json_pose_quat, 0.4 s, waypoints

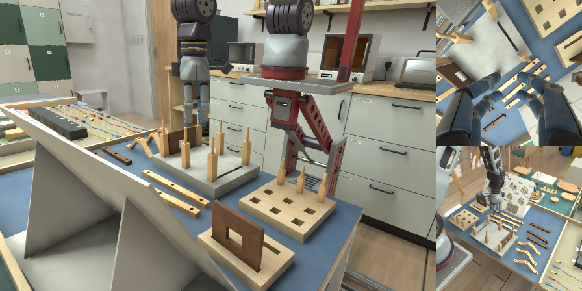R 670 13 187, 1 2 -100, 61 79 2, 26, tips 19 -21 147, 18 21 147, -18 21 147, -18 -21 146. Base. Camera 1093 470 356, -70 -62 -36, -67 74 3
{"arm": {"position": [0.670, 0.013, 0.187], "rotation": [0.001, 0.323, 0.946, 0.010], "gripper": 0.026, "thumb": [0.019, -0.021, 0.147], "index": [0.018, 0.021, 0.147], "middle": [-0.018, 0.021, 0.147], "ring": [-0.018, -0.021, 0.146]}, "base": [0.000, 0.000, 0.000]}

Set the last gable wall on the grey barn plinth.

{"arm": {"position": [0.728, 0.125, 0.188], "rotation": [0.002, 0.537, 0.844, 0.005], "index": [0.018, 0.022, 0.147], "ring": [-0.018, -0.022, 0.146]}}
